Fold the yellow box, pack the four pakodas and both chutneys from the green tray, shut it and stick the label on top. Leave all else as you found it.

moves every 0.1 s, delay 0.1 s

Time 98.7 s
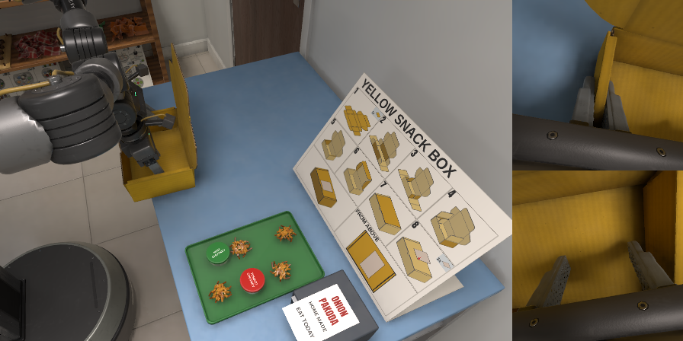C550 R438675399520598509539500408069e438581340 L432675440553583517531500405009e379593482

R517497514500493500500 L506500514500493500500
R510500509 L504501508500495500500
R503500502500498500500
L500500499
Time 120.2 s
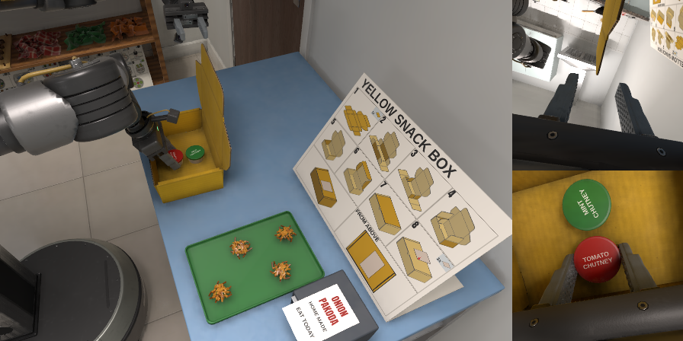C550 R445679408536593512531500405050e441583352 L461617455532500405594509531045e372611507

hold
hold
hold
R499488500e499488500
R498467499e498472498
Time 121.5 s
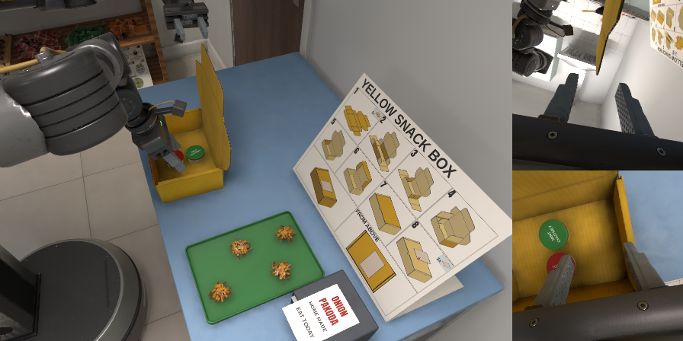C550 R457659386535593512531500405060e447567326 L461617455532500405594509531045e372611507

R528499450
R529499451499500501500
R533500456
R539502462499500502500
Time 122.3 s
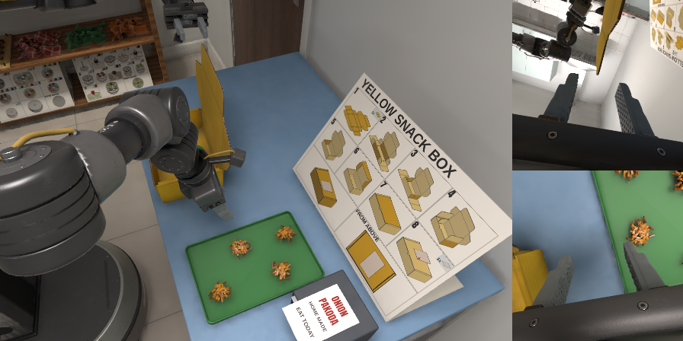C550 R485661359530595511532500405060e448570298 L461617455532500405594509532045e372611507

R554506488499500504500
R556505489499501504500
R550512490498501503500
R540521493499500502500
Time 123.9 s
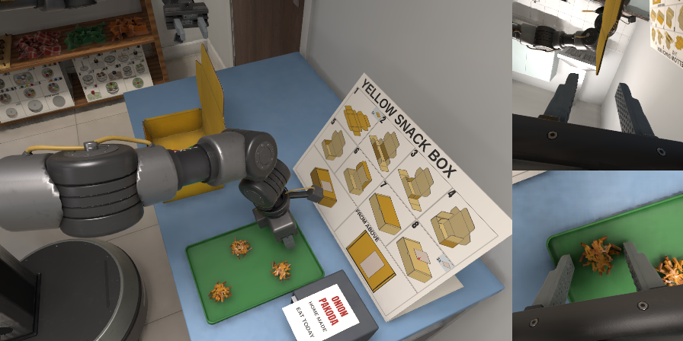C550 R516681353523597508531500405060e451590317 L461617455532500405594509531045e372611507

hold
hold
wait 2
R499499500500500500497
R499499500500500500496
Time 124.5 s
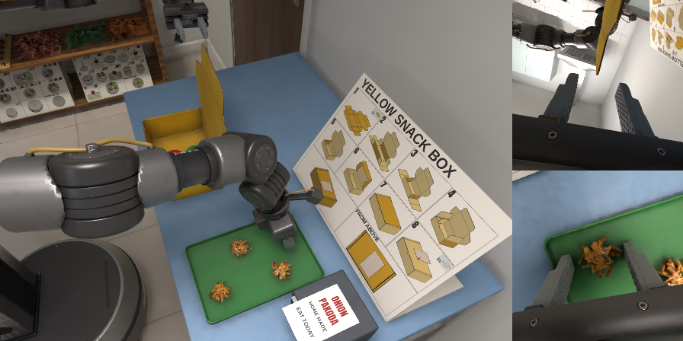C550 R516681353523597508531500405060e451590317 L461617455532500405594509531045e372611507

hold
R500500499500500500497
hold
R500500500500500500497
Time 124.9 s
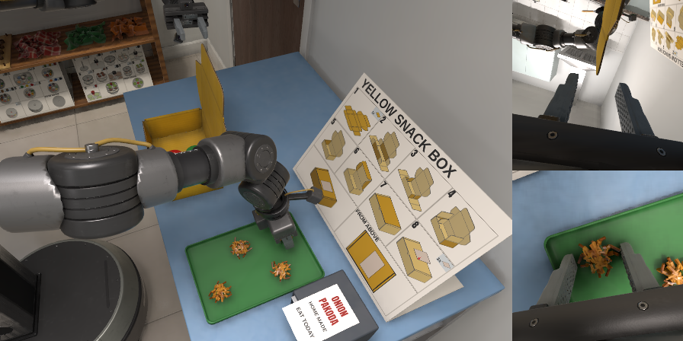C550 R516681353523597508531500405053e451590317 L461617455532500405594509531045e372611507

hold
R500500500500500500497
hold
R500500500
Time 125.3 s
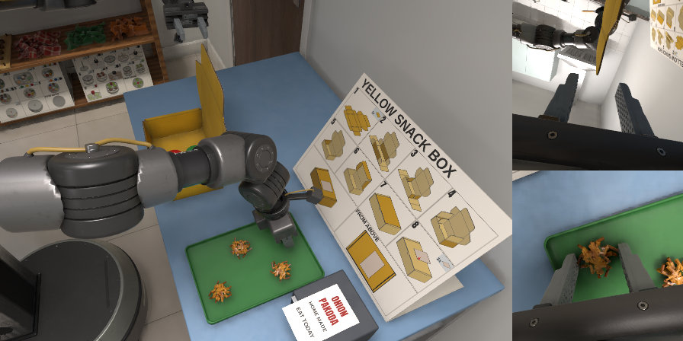C550 R516681353523597508531500405048e451590317 L461617455532500405594509531045e372611507

R500500500500500500497
hold
hold
R500500500500500500497
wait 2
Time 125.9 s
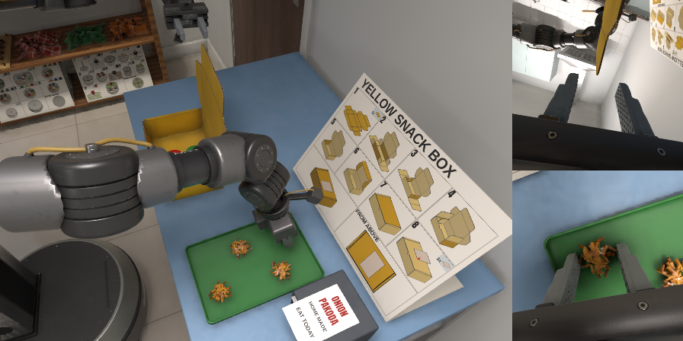C550 R516681353523597508531500405044e451590317 L461617455532500405594509531045e372611507

hold
R499500500500500500497
R499498500500500500496
R500490500500500500508
R501481500
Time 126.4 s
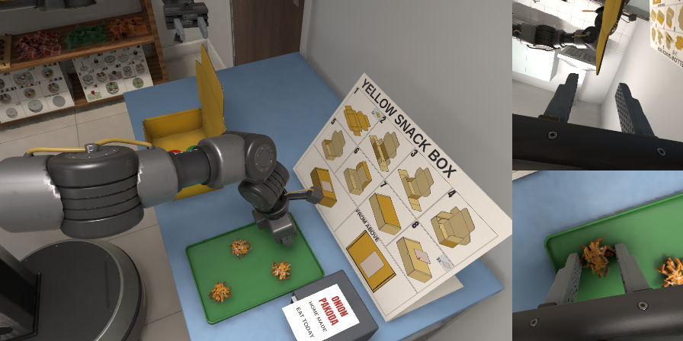C550 R516681353523597508531500405041e451590317 L461617455532500405594509531045e372611507

R500475500500500500508
R499475500
R499484500
hold
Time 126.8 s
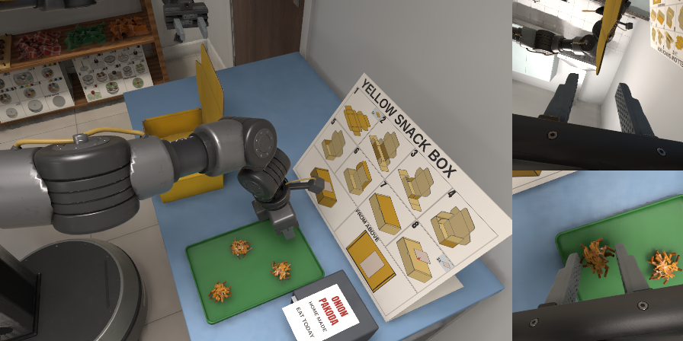C550 R516672353523597508531500405041e451584315 L461617455532500405594509531045e372611507

hold
hold
hold
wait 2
R480491504501500499500
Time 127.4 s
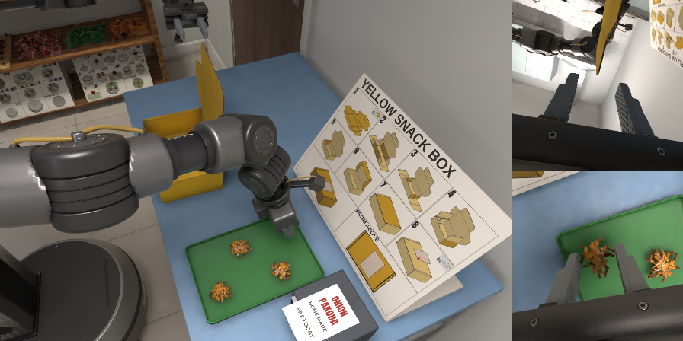C550 R516671353523597508531500405040e451583315 L461617455532500405594509531045e372611507

R460481508501500497500e497473463
R448475510501500496500
R445478510501500496500
R445485512502500496500
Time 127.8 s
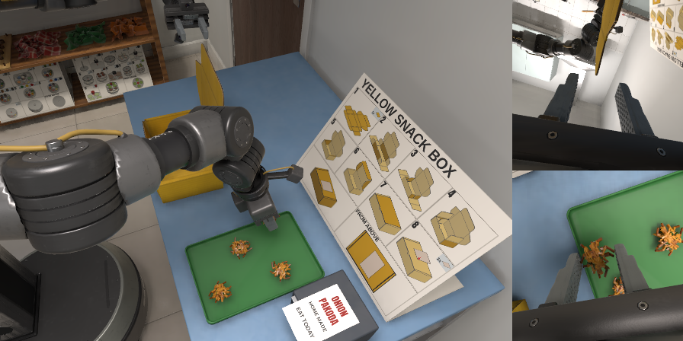C550 R504666355527596509531500405040e450576305 L461617455532500405595509531045e372611507

R446491514502499496500
R448495517502499496500
R452495520501500496500
R459496529501500497500
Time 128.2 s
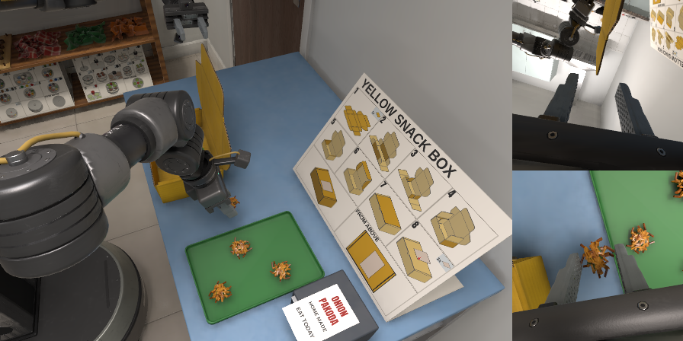C550 R483661360533594512532501405040e448571298 L461617455532500405594509531045e372611507

R466499538e502494539
R475501546e501496549
R482500552e498496556
R484500555e496502556
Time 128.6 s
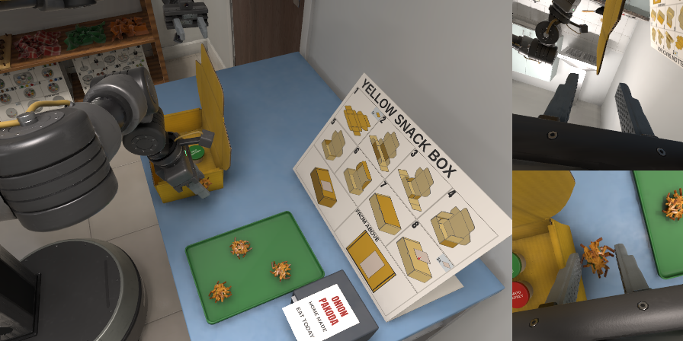C550 R468660376535593512532501405040e448569317 L461617455532500405594509531045e372611507

R484500556e493503556
R483501555e490504555
R484499556500500499500
R483499556
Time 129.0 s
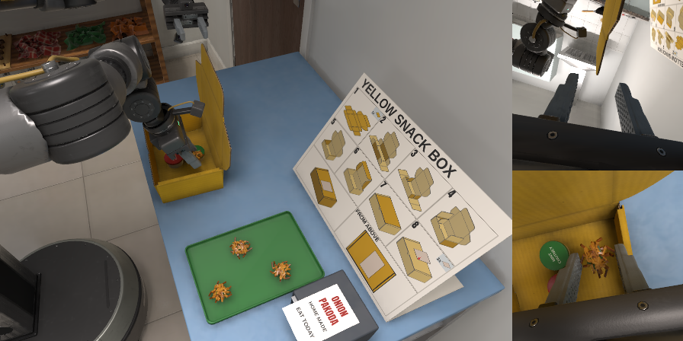C550 R462660395535593512531500405040e446570333 L461617455532500405594509531045e372611507

R483500556
R485504551
R487509545
R493522532
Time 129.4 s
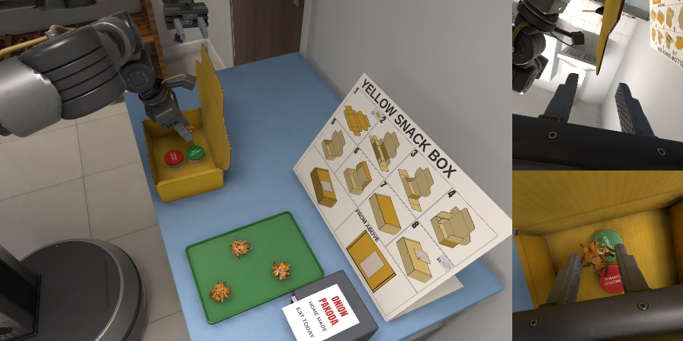C550 R456661417535593512531500405040e438572354 L461617456532500405594509531045e372611507

R497536521
R500544510
R501542504
R501527500
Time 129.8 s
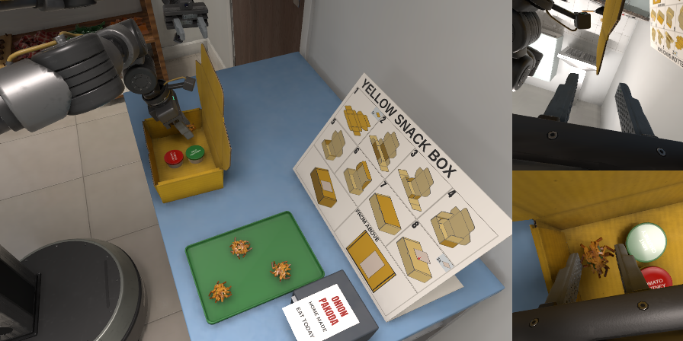C550 R453673427535593512531500405040e433582365 L461617456532500405594509531045e372611507

R501512499
hold
hold
hold
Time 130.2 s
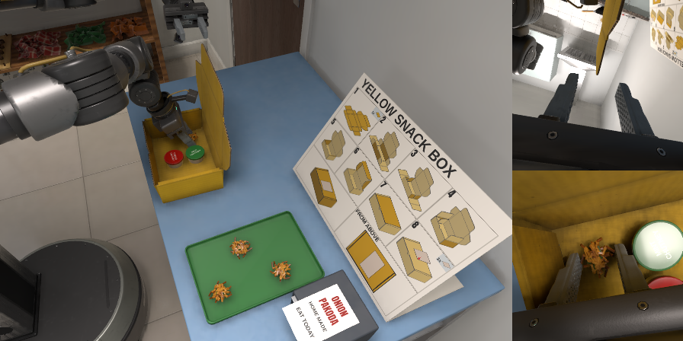C550 R454680427535593512532500405040e433588365 L461617455532500405594509531045e372611507

hold
hold
R500500499
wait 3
R500500500500500500514
R500500500500500500510
hold
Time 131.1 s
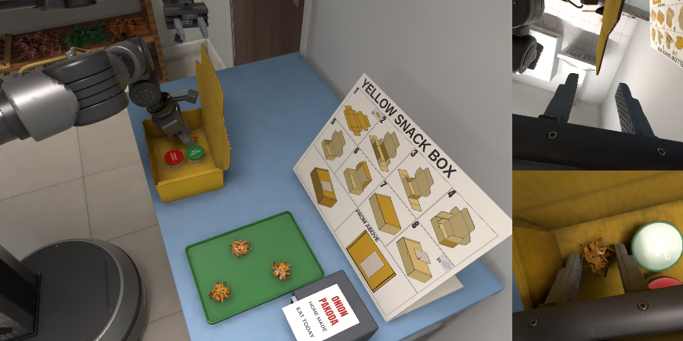C550 R454680427535593512532500405040e433588365 L461617455532500405594509531045e372611507

hold
hold
hold
R499488499e500489500
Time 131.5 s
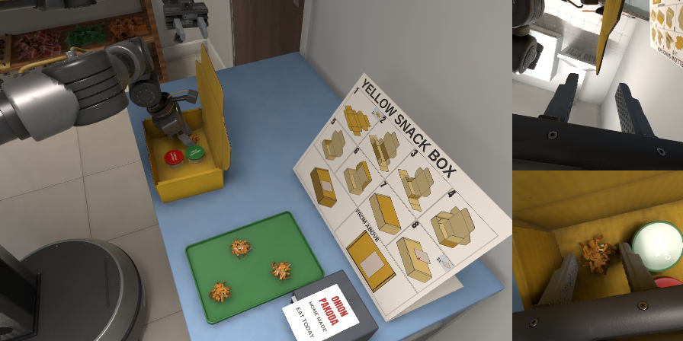C550 R454680427535593512532500405050e433588365 L461617455532500405594509531045e372611507

R498466498e501472496
R498451494
R499452488
R503464477
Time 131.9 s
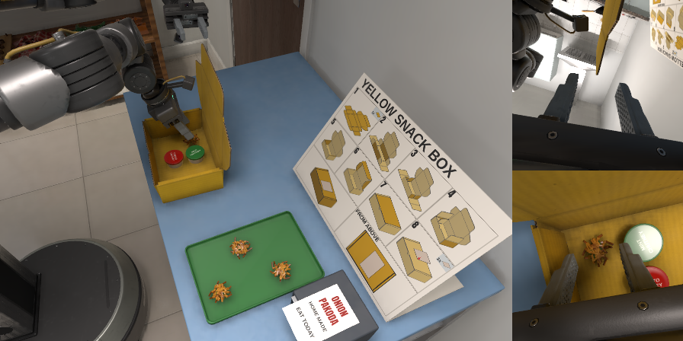C550 R453667426536593512532500405050e434579363 L461617456532500405595509531045e372611507

R510478464
R514489453
R516497446500500501500
R515500444
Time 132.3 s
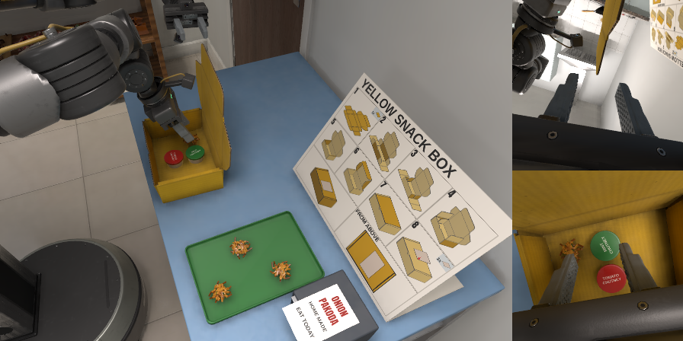C550 R458659408535593512532501405050e442570345 L461617456532500405594509531045e372611507

R514502443e515494448
R515501444e512495446
R516500445499500501500e509496446
R517500444e507499444
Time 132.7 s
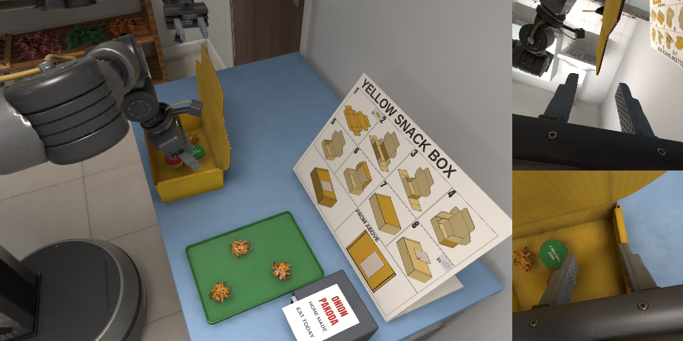C550 R463659389535593512532501405050e447569329 L461617456532500405594509531045e372611507

R516500443e503498445
R515501443500501501500
R514502443499501503500
R513503443498500506500
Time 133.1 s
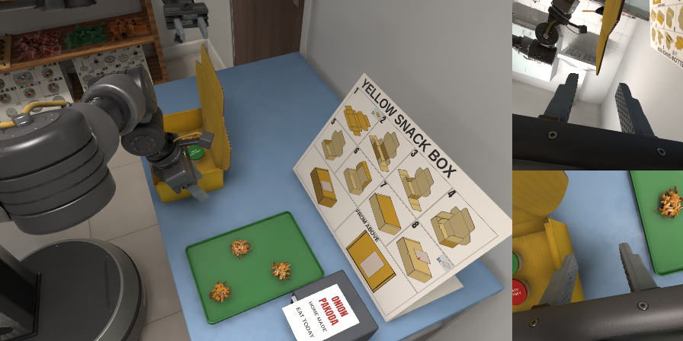C550 R470659367534593512531501405050e449568307 L461617455532500405594509531045e372611507

R512505443497500509500
R512506442496500511500
R511506442496500512500e490501462
R510506443496500512500
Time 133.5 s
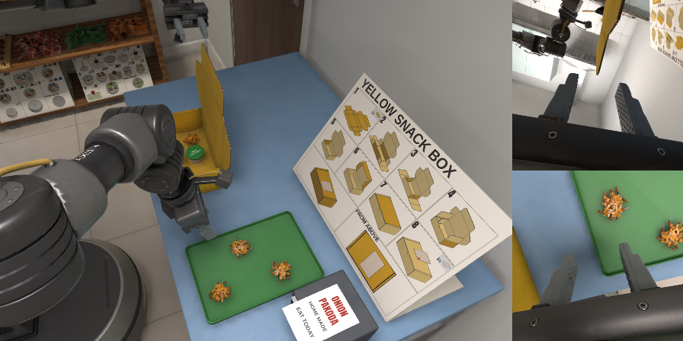C550 R475661344522597508531500405050e446570287 L461617455532500405594509531045e372611507

R509507444496500512500
R508514450496500511500
R508524461497500509500
R507525475498500506500
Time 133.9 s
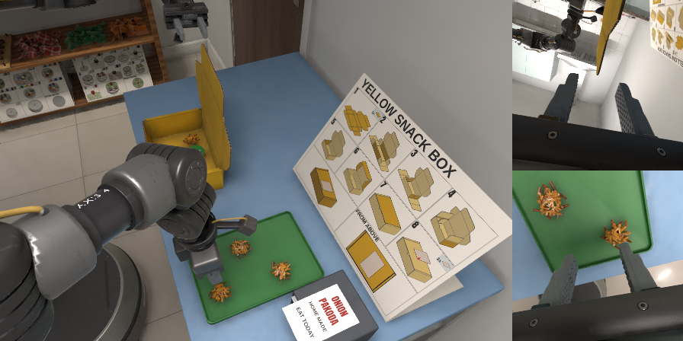C550 R479667322505600502531501405050e443573275 L461617455532500405594509532045e372611507

R504514489
R501503497
hold
hold
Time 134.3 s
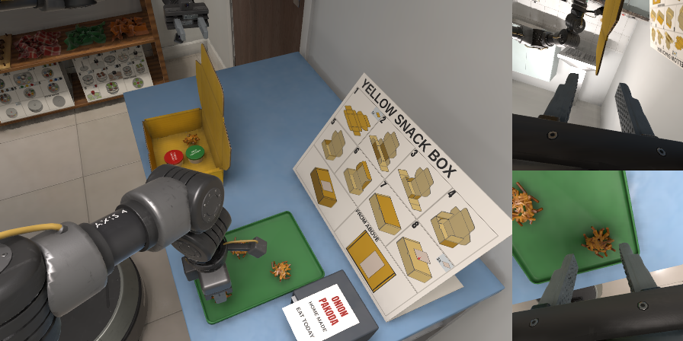C550 R480671319503600502532501405050e443576275 L461617455532500405594509531045e372611507

R500500500500500500514
hold
hold
hold
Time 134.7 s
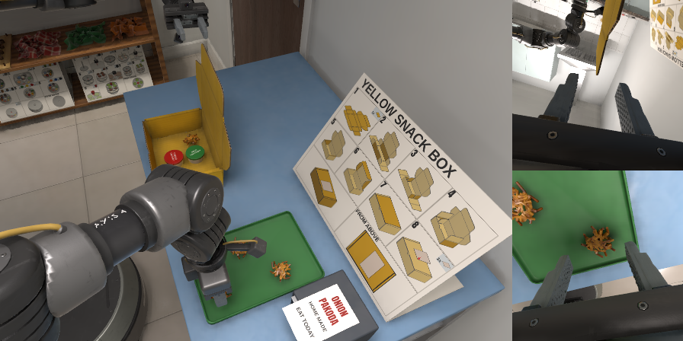C550 R480671319503600502532501405064e443576275 L461617455532500405594509531045e372611507

R500502500
R500513499
R500524498
R500528499
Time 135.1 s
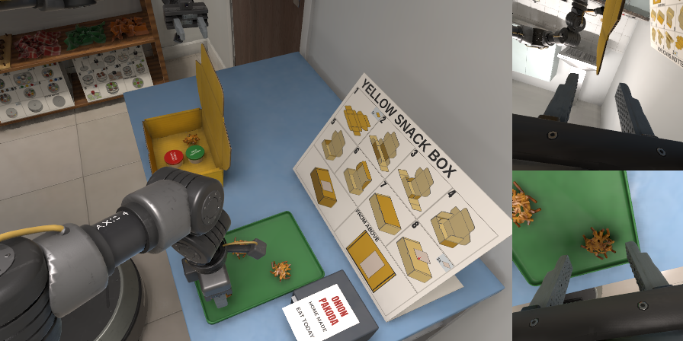C550 R480674319503600501532500405064e443577275 L461617455532500405594509531045e372611507

R500524500
R500514500
hold
R500501500
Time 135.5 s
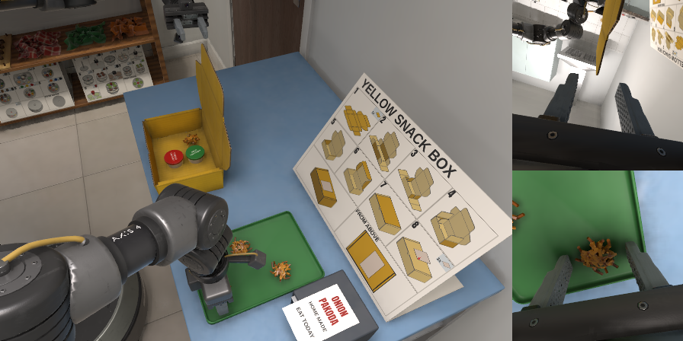C550 R480682319503600501532500405064e445582276 L461617455532500405594509531045e372611507

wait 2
R500501500500501500497
R500501500500501500496
R500501500500500500508
R500501500501500500497
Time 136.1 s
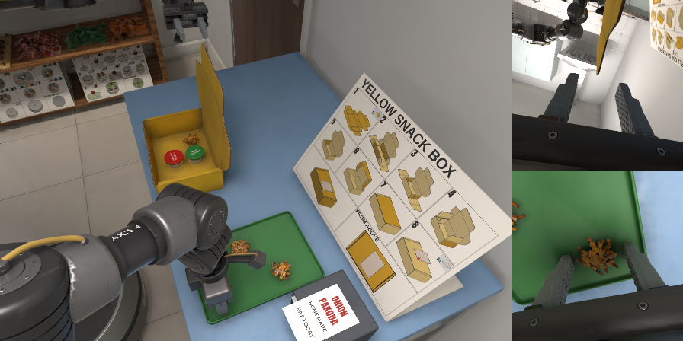C550 R480682319503600501531500405060e445582277 L461617455532500405594509531045e372611507

hold
R500501499500500500500
R500501500500500500497
hold
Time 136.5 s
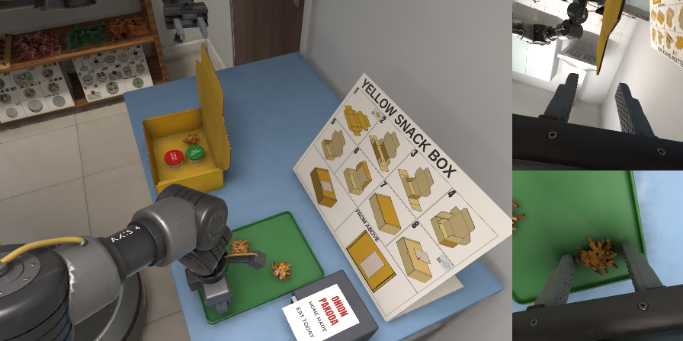C550 R480682319503600501531500405054e444582276 L461617455532500405594509531045e372611507

R500501500500500500497
hold
R499501500500500500497
hold
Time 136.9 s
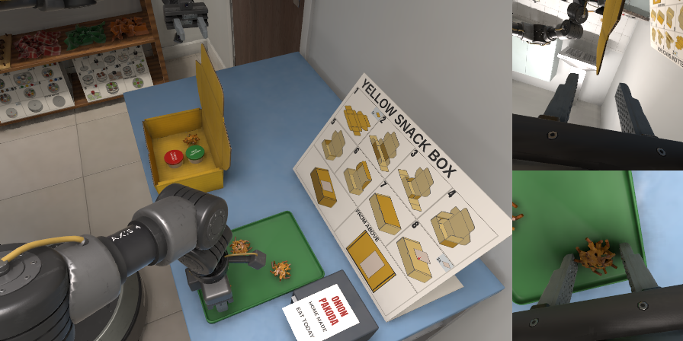C550 R481682319503600501531500405049e445582276 L461617455532500405594509531045e372611507

R500501500500500500497
hold
R500501500500500500497
hold
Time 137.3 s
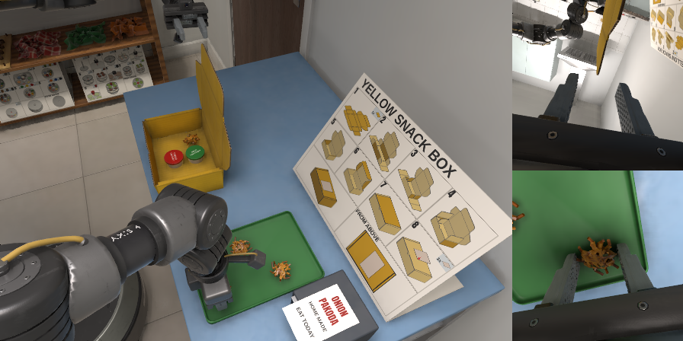C550 R480682319503600501531500405045e445582276 L461617455532500405594509531045e372611507

hold
hold
R501491499500500500497e499492499
R501481499500500500496e498484499
R501474499e497483497
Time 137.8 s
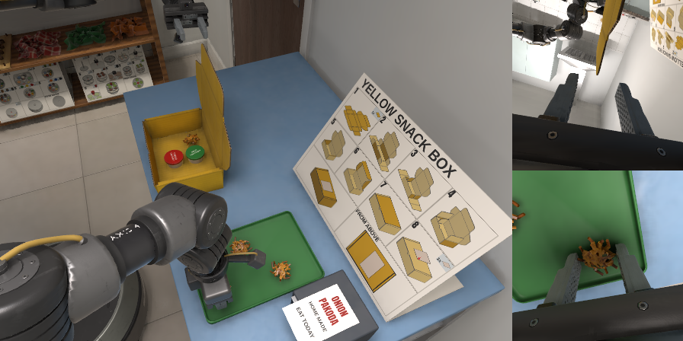C550 R481680319503600501531500405042e444582276 L461617455532500405594509531045e372611507

R499476499e496485495
R500483500
R500493500500500500497
R500499500500500500496
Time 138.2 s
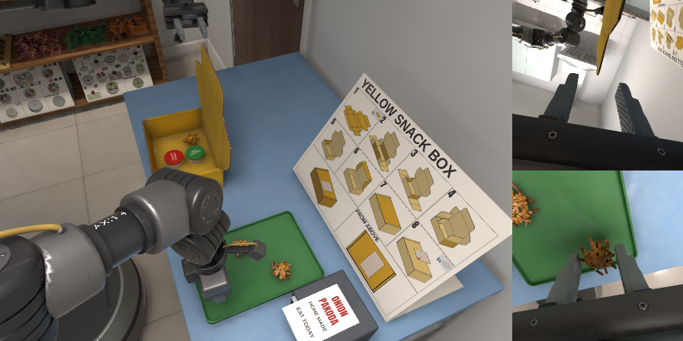C550 R481672318503600501531500405040e443576275 L461617455532500405595509531045e372611507

R500500500500500500508
hold
R500500500500500500508
hold
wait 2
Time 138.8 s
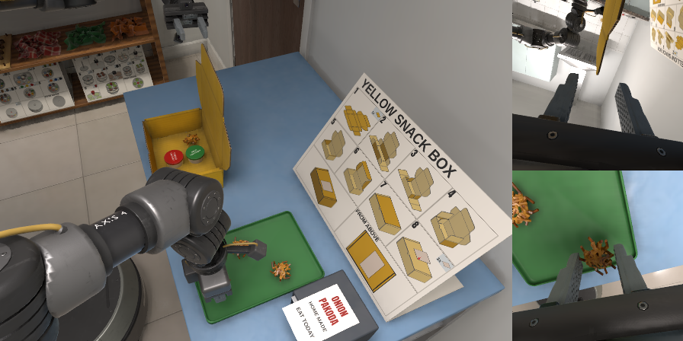C550 R481672318503600501531500405038e443576275 L461617455532500405594509531045e372611507

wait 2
R495489521501500497500
R491479542502500493500
R488475556503499490500
R488480555503500489500
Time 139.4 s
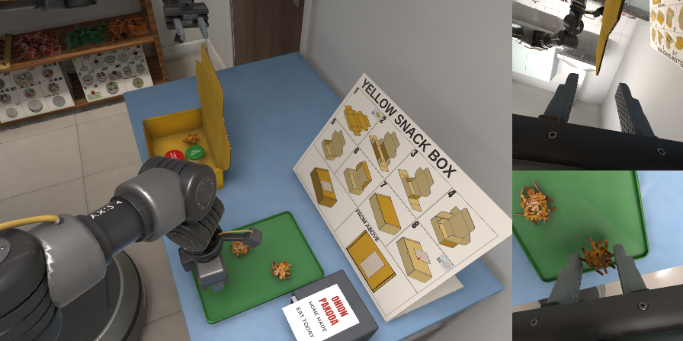C550 R478667328509600503531500405037e444572279 L461617455532500405595509531045e372611507

R490487556504500488500
R492492557505500487500e508493533
R492495557505500486500
R490495558505500487500
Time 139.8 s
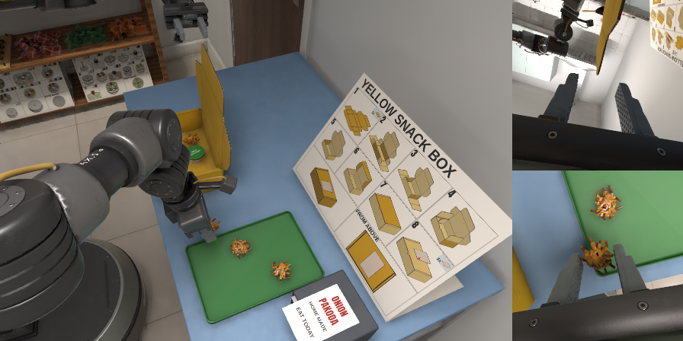C550 R474662351526596509531500405037e447570292 L461617455532500405594509531045e372611507

R488497558503500491500
R487499559
R487500557
R486500556e497498558
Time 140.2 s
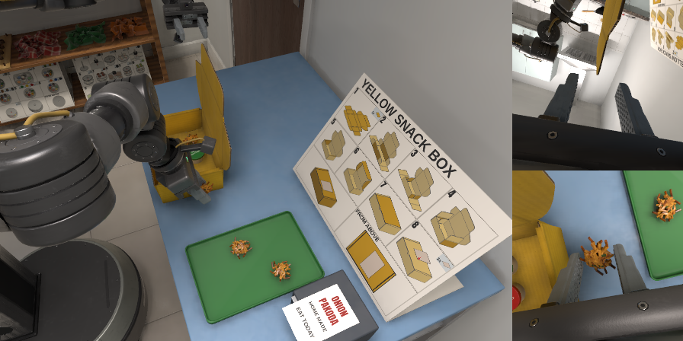C550 R470661371536593512531500405037e449570308 L461617455532500405594509531045e372611507

R485501553
R485506549
R490522535
R497539519
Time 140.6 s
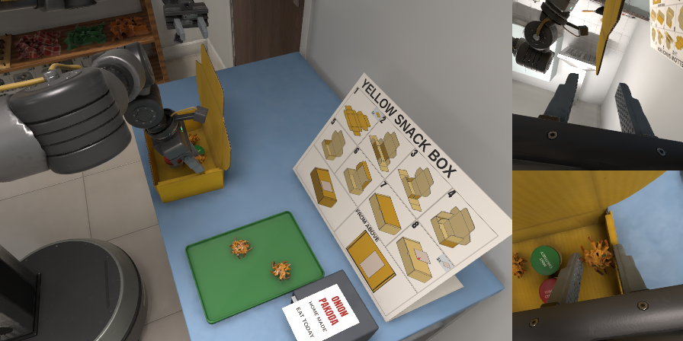C550 R464663394535593512531500405037e446573333 L461617456532500405594509531045e372611507

R502546506
R502542501
R501526499
hold
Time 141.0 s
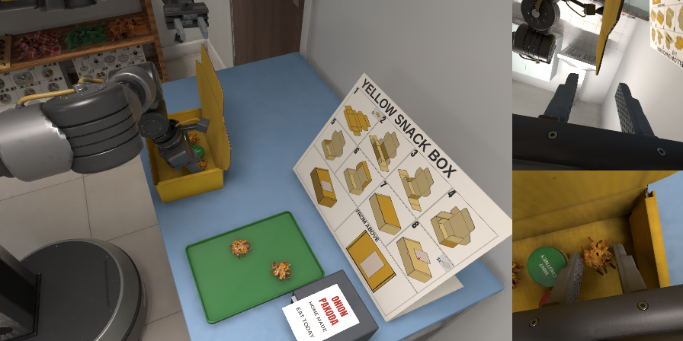C550 R464678397535593512531500405037e447583337 L461617455532500405594509531045e372611507

hold
hold
hold
R500500500500500500515
R500500500500500500510
